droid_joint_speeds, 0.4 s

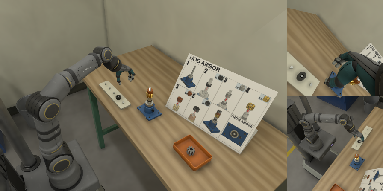R joints 0 -2 23 88 -15 60 26, 472 142 150, 0 -1 -100, 100 0 0, 44, tips 13 11 104, 20 67 105, 5 67 105. Torso joints 349. Base. Camera 60 -607 781, 44 62 -65, 82 -57 1

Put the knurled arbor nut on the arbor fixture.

[-0.12, 0.01, 0.15, 0.43, -0.26, -0.32, 0.47, 0.46, 0.000, 0.000, 0.000, 0.000, 0.000, 0.000, 0.000, 0.000, 0.000, 0.000, 0.000, 0.000, 0.000]
